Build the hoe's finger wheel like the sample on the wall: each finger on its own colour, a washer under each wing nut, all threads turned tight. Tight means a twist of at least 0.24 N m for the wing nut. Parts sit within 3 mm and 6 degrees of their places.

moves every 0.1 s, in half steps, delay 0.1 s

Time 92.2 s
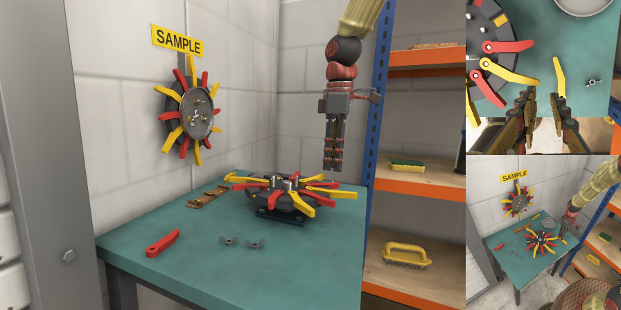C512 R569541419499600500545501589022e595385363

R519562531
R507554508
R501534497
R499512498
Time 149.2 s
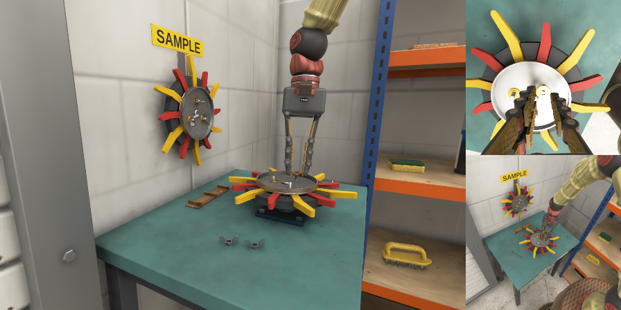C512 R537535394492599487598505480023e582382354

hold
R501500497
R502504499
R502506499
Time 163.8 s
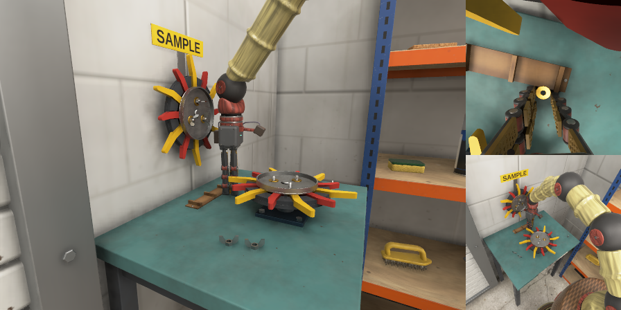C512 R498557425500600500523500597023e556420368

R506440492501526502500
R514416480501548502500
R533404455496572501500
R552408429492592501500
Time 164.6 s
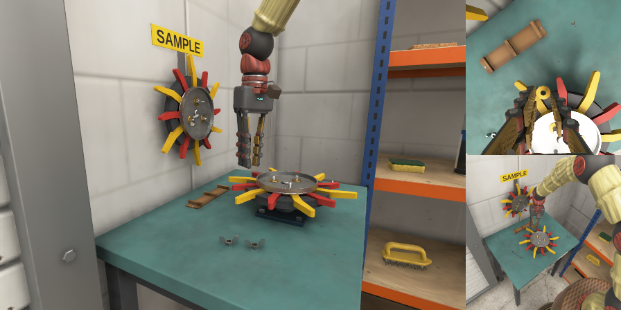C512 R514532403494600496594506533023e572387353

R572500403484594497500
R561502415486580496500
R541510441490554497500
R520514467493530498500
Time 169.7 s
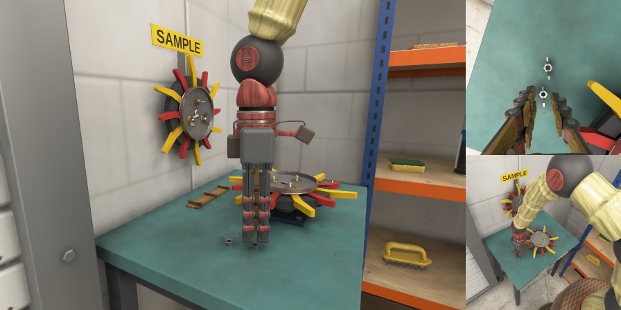C512 R508552355499600501502499600024e556393332

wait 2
R503498501
hold
R505498502
R506498504
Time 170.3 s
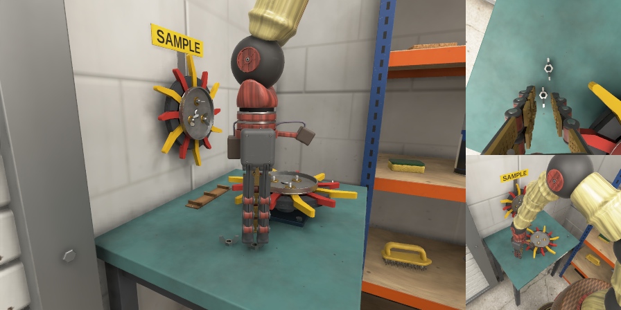C512 R508552355499600501502499600024e556393332

hold
hold
hold
R502500499
R502506499
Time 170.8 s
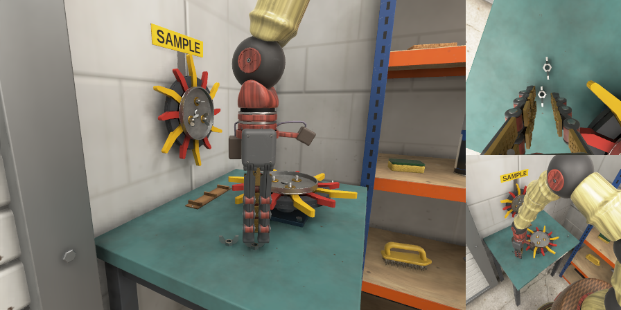C512 R508552355499600501502499600024e556393332

R502516499
R503522501
R503518501500498500500
R501510502500498500476
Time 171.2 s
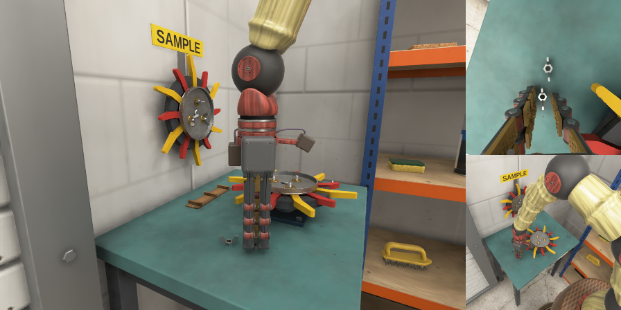C512 R508557355500600501502499600024e554396333

hold
hold
hold
hold
hold
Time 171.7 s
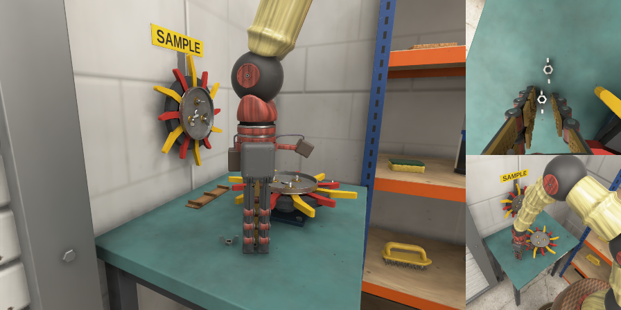C512 R508558355500600501501499600024e554397333

hold
hold
hold
hold
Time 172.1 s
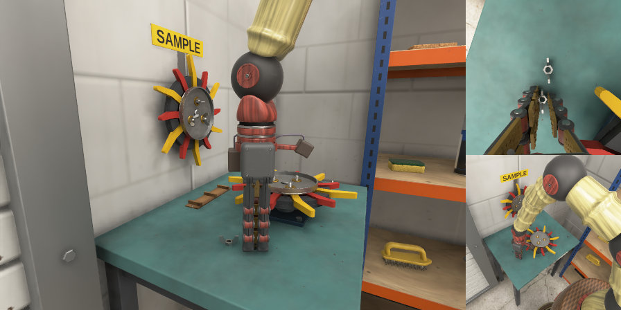C512 R508558355500600501501499600012e554397333

hold
hold
R502494499
R502486499
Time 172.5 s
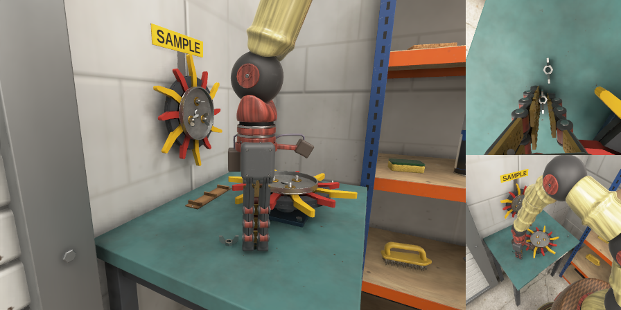C512 R508558355500600501501499600011e554397333

R503472501
R503446501
R504422505500498500500
R510410518500484500500
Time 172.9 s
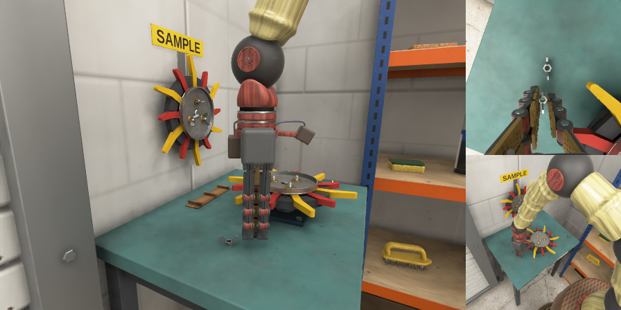C512 R509545356499600501499499600011e559389331

R516414539498466501500
R525434572497440499500
R537458599499418498500
R540480615502406499500
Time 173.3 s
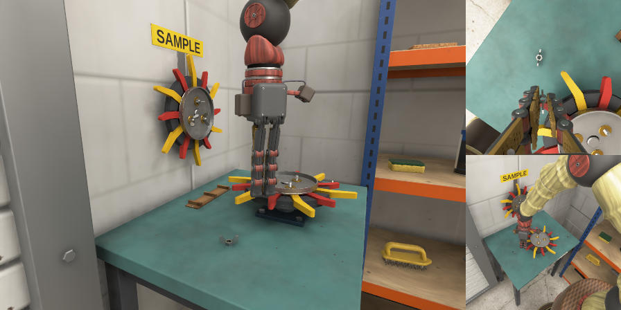C512 R514533372499600500452500588011e568381336

R542492615502404499500
R541498604502410499500
R536498591502422499500
R526502561502446499500
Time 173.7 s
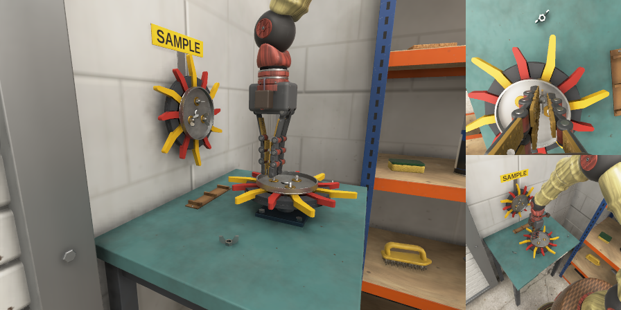C512 R521533391499600500413500549011e572384347

R515508531502470499500
R506506511502486499500
hold
hold
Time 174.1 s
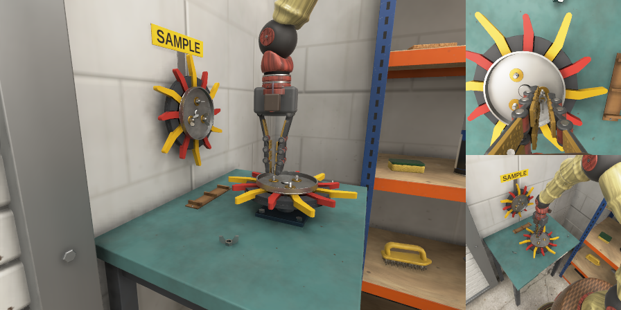C512 R523534396500600500407500536011e573385350

hold
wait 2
R501498496
R500496494
hold
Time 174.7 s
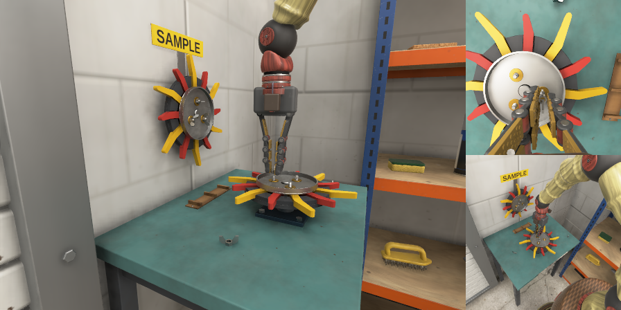C512 R523534396500600500407500536011e572385349

hold
hold
R502498499
R502502499
R501506497
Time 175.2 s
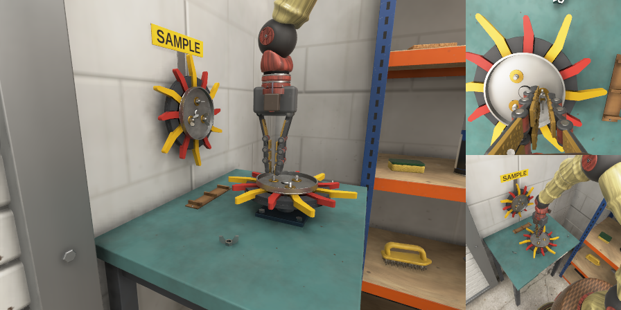C512 R523534396500600500407500536011e572385350

R501506497
R501506497
R501504497
R503504497503508501500
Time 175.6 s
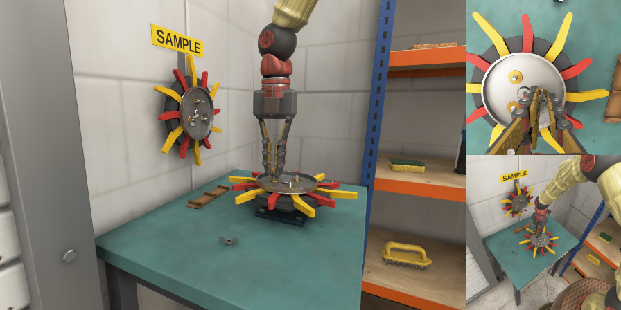C512 R523537395500600500407500536011e572387350

R502502499503524501500
R502500499500546500500
R502498499500572500500
R502498499500590500500
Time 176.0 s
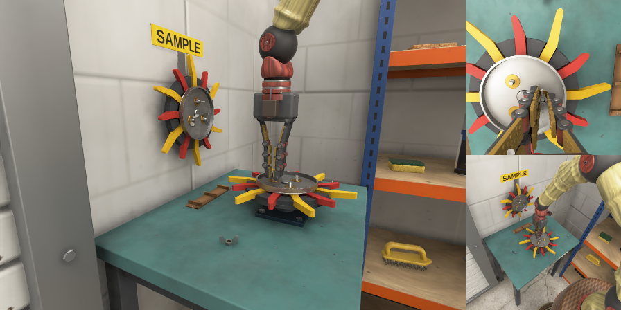C512 R523537396499600501423499564011e572387350

R504498499500598500500
R504498499500598500500
R504498499500598500500
R503498497500598500500
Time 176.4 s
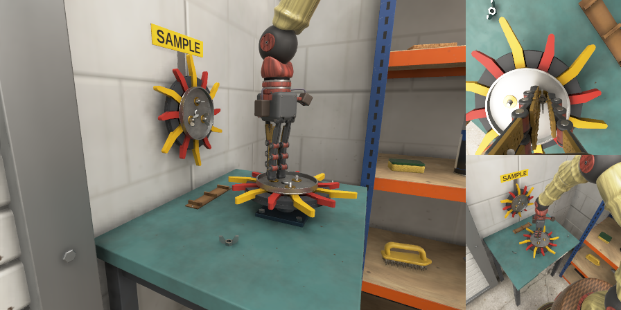C512 R523537396500600501476499597011e572387350

R503498497500598500500
R503498497500588500500
R501498497500566500500
R501498497500540500500
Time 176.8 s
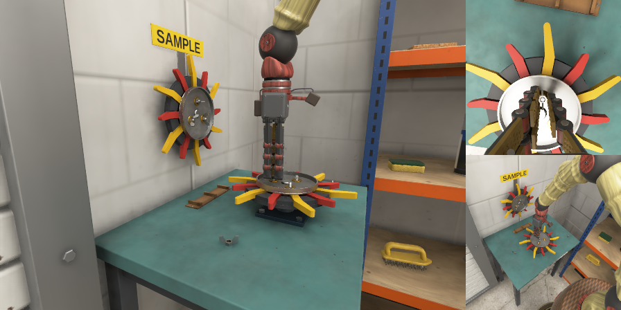C512 R523537396500600501541499591011e572387350

R501498497500518500500
hold
hold
R501498497500500500512
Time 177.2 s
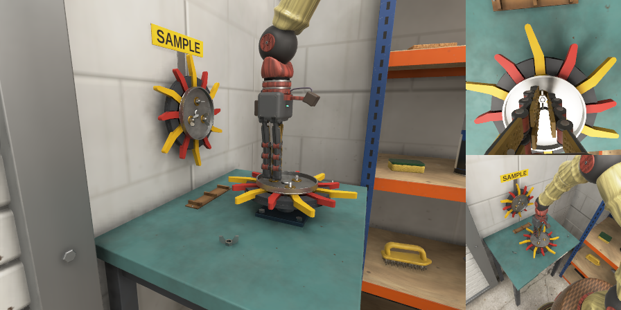C512 R523537396500600501552499585011e572387350

hold
hold
hold
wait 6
R502494499501500502512
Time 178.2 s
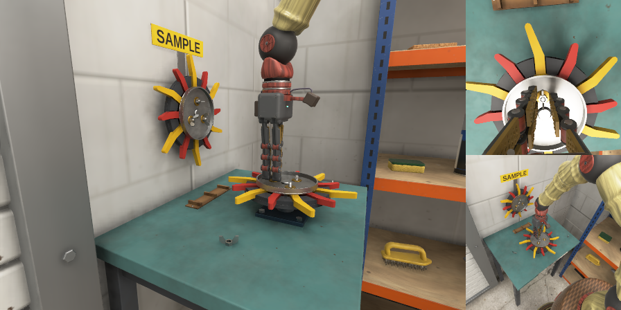C512 R523538395500600501552499585024e571387350

R502490499
R501486496
R502488489
R509494482
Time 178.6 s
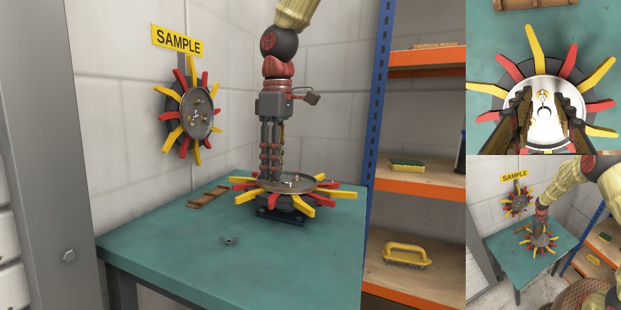C512 R523536395499600501552500585034e572386349

R514496472
R513496466
R502496463
R488498466
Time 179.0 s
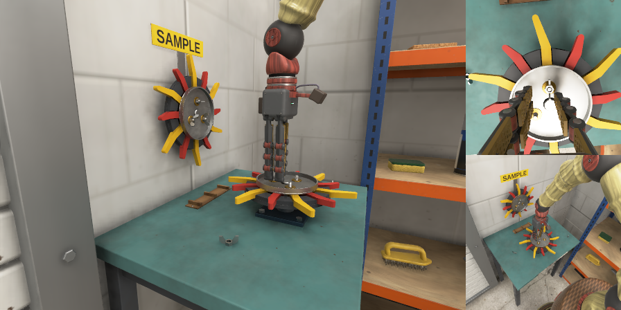C512 R525536389499600501552500585034e573384346

R472498476
R466496488
R478484497
R497474503
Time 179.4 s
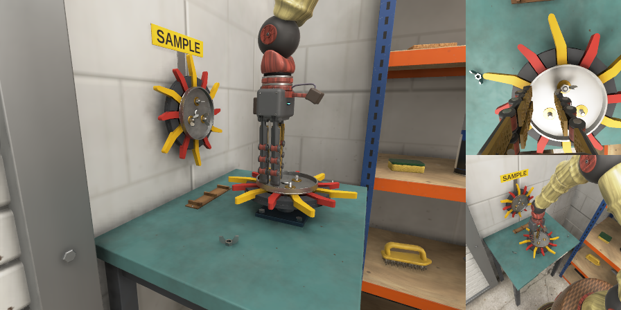C512 R520536386500600501552499585035e570384344

R503476533
R501488563
R496508556
R501524527
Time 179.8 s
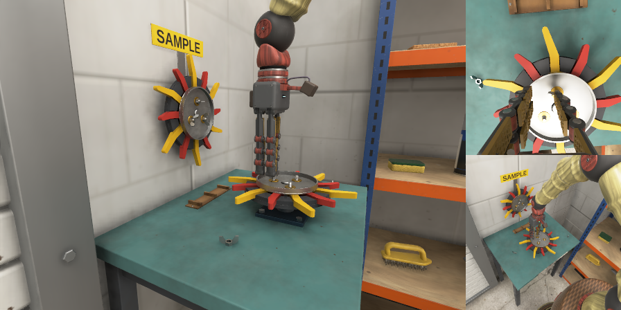C512 R519532394499600501552500585034e571386349

R520518495
R536502477
R538494463
R525496462
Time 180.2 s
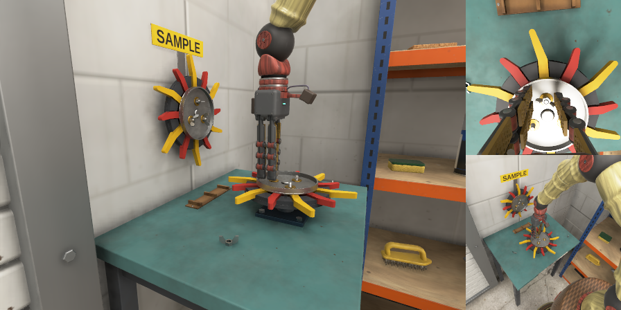C512 R524536392499600501552500585035e573385348

R502498463
R486500465
R472498474
R466496487
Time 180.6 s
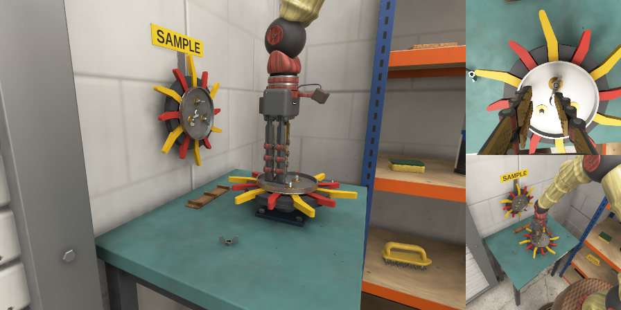C512 R523536386499600501552499585035e572384345

R478484497
R498474505
R504476535
R501490563
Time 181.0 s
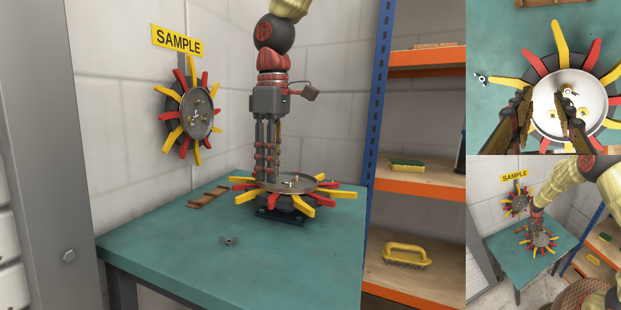C512 R520533387499600501552500585034e572383345

R496510556
R500522525
R519516493
R536502477
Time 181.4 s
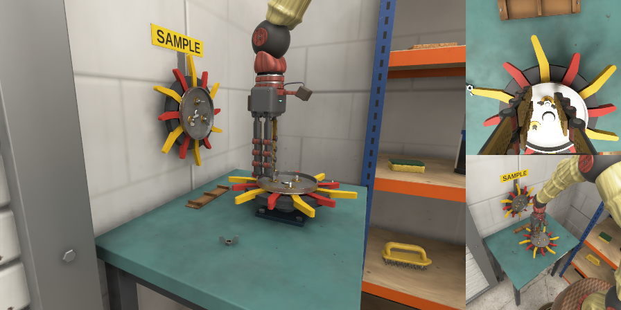C512 R520536396499600500552500585034e571387350

R539494465
R527496461
R502498463
R486500465
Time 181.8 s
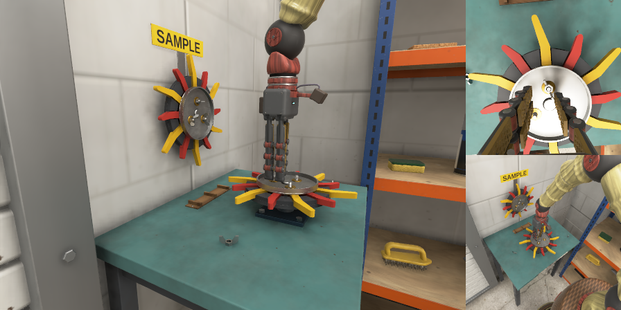C512 R525536389499600501552500585035e573384346

R472498474
R466496487
R478484497
R497476503
